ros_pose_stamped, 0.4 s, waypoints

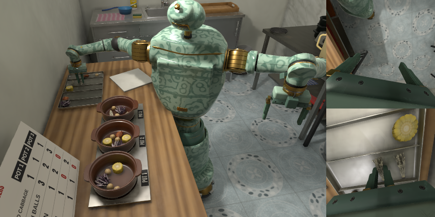R 2 -738 20, 0 0 -100, 48 -88 0, 16. L 400 421 253, 0 0 -100, 0 100 0, 110. Base. Camera 1152 184 794, -77 -23 -60, -28 96 -1
right_pose: {position: {x: 0.0019, y: -0.7382, z: 0.0197}, orientation: {x: -0.969, y: -0.247, z: 0.000, w: 0.001}}
right_gripper: {position: 0.0161}
left_pose: {position: {x: 0.3995, y: 0.4209, z: 0.2533}, orientation: {x: 0.000, y: -1.000, z: 0.000, w: 0.000}}
left_gripper: {position: 0.1100}
base: {forward: 0.0000, left: 0.0000, turn_left: 0.000}

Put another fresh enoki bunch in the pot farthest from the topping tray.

right_pose: {position: {x: 0.0012, y: -0.7380, z: 0.0191}, orientation: {x: -0.969, y: -0.247, z: 0.000, w: 0.001}}
right_gripper: {position: 0.0131}
left_pose: {position: {x: 0.3994, y: 0.4209, z: 0.2533}, orientation: {x: 0.001, y: -1.000, z: 0.000, w: 0.000}}
base: {forward: -0.0001, left: -0.0001, turn_left: 0.000}
